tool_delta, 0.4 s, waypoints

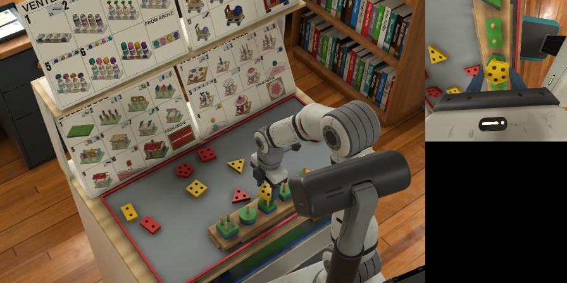R 118 1346 1035, 0 100 0, 57 0 -82, 56. Base. Camera 2299, -2 74 68, 100 3 0

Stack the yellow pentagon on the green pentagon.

R501499505500500500496 B500500500
